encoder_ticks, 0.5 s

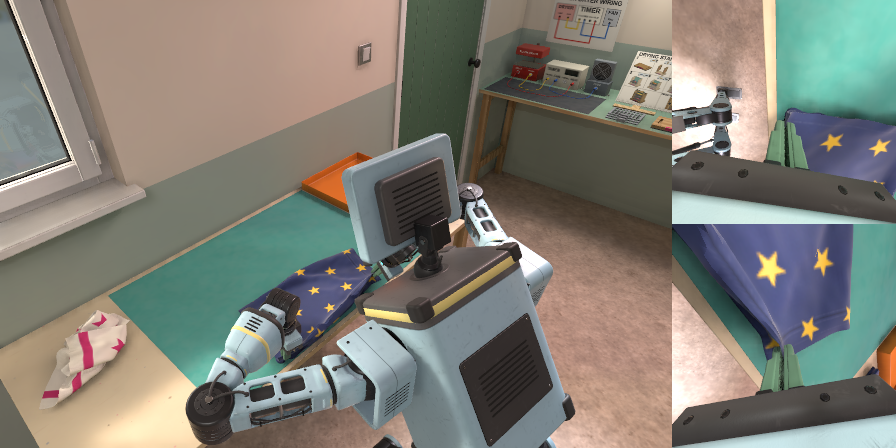R joints 131 36 -98 134 -121 89 12, 469 -123 39, 53 -2 -85, 85 -4 53, 3. L joints 126 76 -86 141 90 -91 -27, 368 301 41, 9 0 -100, 100 -4 9, 2. Torso joints 289. Base. Camera -402 683 1091, 65 -48 -58, -61 -80 -2
3538,2462,928,3572,674,3059,2183,3,3478,2909,1071,3650,3071,1013,1736,2,289,0,0,2048

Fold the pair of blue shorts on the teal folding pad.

3539,2462,928,3573,673,3060,2183,0,3475,2883,1072,3640,3138,973,1759,0,289,0,0,2048
